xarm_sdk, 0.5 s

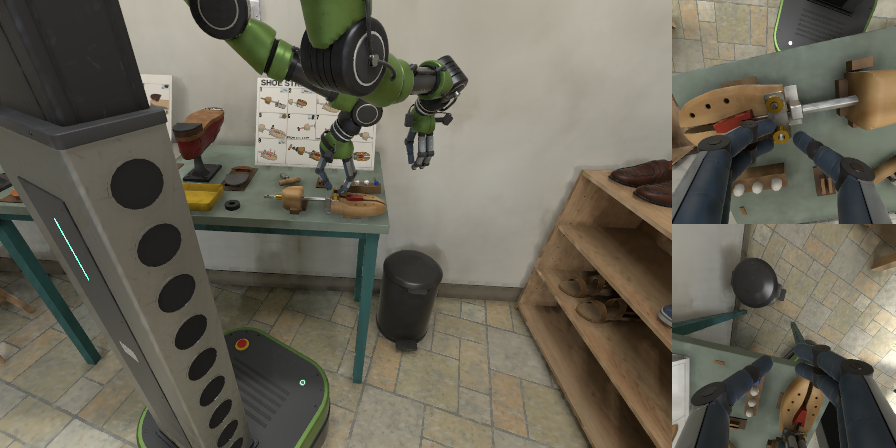R 546 -267 917, 0 -1 -100, -68 -73 1, 23, tips 0 -21 146, 12 19 146, -12 19 146. L 390 -101 859, 0 0 -100, -19 98 0, 19, tips 0 19 145, 12 -18 147, -12 -18 147. Base. Camera -292 -503 1265, 72 42 -56, 52 -86 2
right.set_servo_cartesian([546.0, -267.2, 917.3, 179.7, -0.4, -42.7])
right.set_gripper_position(153)
right.move_thumb(0.0, -20.7, 145.6)
right.move_index(11.5, 19.1, 146.2)
right.move_middle(-11.5, 19.0, 146.3)
left.set_servo_cartesian([390.5, -101.4, 859.3, -180.0, 0.0, -169.0])
left.set_gripper_position(130)
left.move_thumb(0.0, 18.6, 145.1)
left.move_index(11.5, -17.8, 147.1)
left.move_middle(-11.5, -17.9, 146.6)
base.move(0.0, 0.0, 0.0)

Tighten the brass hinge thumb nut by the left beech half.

right.set_servo_cartesian([546.2, -267.3, 917.2, 179.7, -0.3, -42.7])
right.set_gripper_position(152)
right.move_thumb(0.0, -20.4, 145.5)
right.move_index(11.5, 18.9, 146.1)
right.move_middle(-11.5, 18.9, 146.4)
left.set_servo_cartesian([390.1, -101.6, 858.9, -179.9, 0.0, -146.7])
left.set_gripper_position(135)
left.move_index(11.5, -18.0, 147.1)
left.move_middle(-11.5, -18.5, 146.0)
